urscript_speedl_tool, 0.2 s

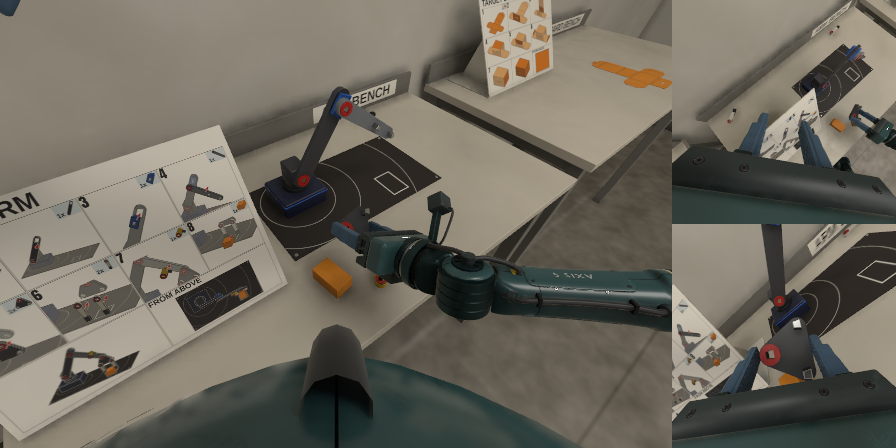R 35 399 348, -56 36 75, 81 42 40, 69. L -289 56 303, 5 82 57, 95 13 -28, 43. Base. Head 0 48. Camera 518, 0 74 67, 100 0 0

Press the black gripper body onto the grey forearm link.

speedl(in_tool([0.070, 0.094, 0.042, -0.04, 0.36, 0.60]), a=5) # right
rq_move(118) # right
speedl(in_tool([0.000, 0.000, 0.000, 0.00, 0.00, 0.00]), a=5) # left
rq_move(156) # left
set_base([0.000, 0.000, 0.00])
set_head([0.00, 0.00])
